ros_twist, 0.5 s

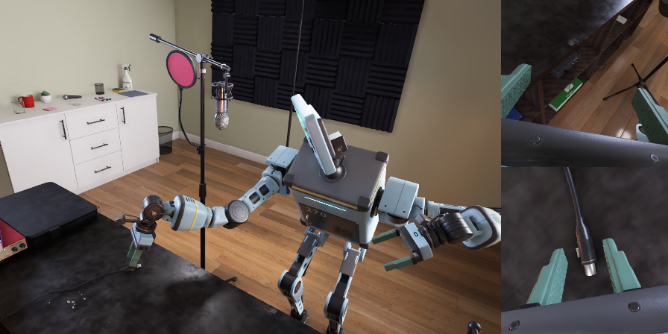R 742 -486 50, 36 -20 -91, -50 -87 -1, 40. L 426 266 238, 43 -75 -50, -86 -50 1, 110. Camera 1320 334 855, -78 -47 -41, -54 84 6

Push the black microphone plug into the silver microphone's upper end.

right_twist: {linear: {x: 0.018, y: -0.009, z: -0.017}, angular: {x: -0.01, y: -0.01, z: 0.02}}
right_gripper: {position: 0.035}
left_twist: {linear: {x: 0.000, y: 0.000, z: 0.000}, angular: {x: 0.00, y: 0.00, z: 0.00}}
left_gripper: {position: 0.110}
